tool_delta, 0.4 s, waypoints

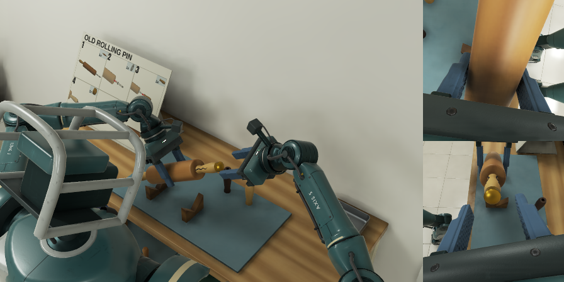R 43 809 907, -64 57 51, 49 -21 85, 53. L -97 950 1018, 45 82 -36, -63 0 -78, 54. Base. Camera 1957, 0 63 78, 100 1 0

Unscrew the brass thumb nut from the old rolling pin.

R501500509500500533495 L501500498500500500490 B500500500
